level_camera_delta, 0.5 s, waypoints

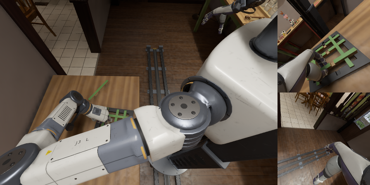R 457 455 742, 0 100 0, -64 0 77, 96, tips 15 -12 123, 21 106 124, 4 106 125, -13 107 122, -28 104 102. L -174 693 221, -5 100 -1, -99 -5 11, 8, tips 15 -37 123, 23 -60 125, 6 -60 124, -10 -43 56, -22 -41 51. Base. Camera 733, 3 86 51, 100 -3 0

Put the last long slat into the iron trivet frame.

R500500500 L499503500498500483492t503478490i498511496m499511495r500500500l501500500 B500500500
